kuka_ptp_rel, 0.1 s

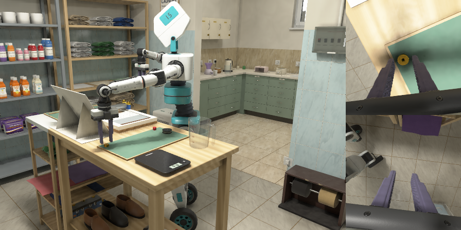R joints 95 61 -78 127 -78 101 18, 350 -241 177, 0 0 -100, 75 -66 0, 34. L joints 85 81 -96 50 96 -81 95, 362 717 45, 0 0 -100, -80 -60 0, 38. Torso joints 409. Base. Camera -92 2108 572, 8 -96 -26, -100 -8 1

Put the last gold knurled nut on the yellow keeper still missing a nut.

L: PTP_REL {A1 -0.97, A2 -0.21, A3 -0.18, A4 -0.26, A5 0.68, A6 0.95, A7 -0.16}
